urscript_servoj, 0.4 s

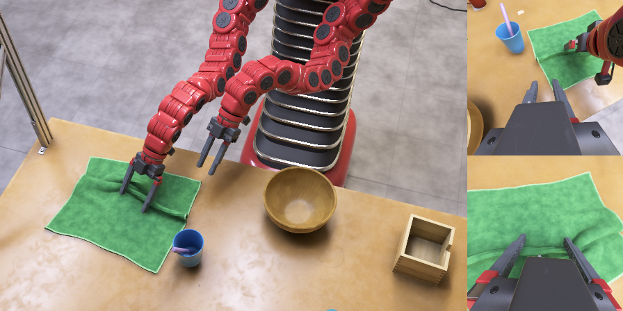R joints 31 18 -16 14 -29 -25 12, 796 -349 18, 56 -27 -78, -43 -90 0, 80. L joints -60 15 29 20 32 -31 22, 690 -165 108, 62 -25 -74, -37 -93 0, 30. Torso joints 546. Camera 1541 177 1409, -56 -17 -81, -29 96 0
servoj([0.5468, 0.3119, -0.2861, 0.2475, -0.5018, -0.4408, 0.2128]) # right
rq_move(0) # right
servoj([-1.0491, 0.2619, 0.5006, 0.3576, 0.5588, -0.5333, 0.3804]) # left
rq_move(159) # left
set_torso([0.546])

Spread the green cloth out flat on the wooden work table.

servoj([0.5456, 0.3146, -0.2845, 0.2448, -0.5007, -0.4430, 0.2248]) # right
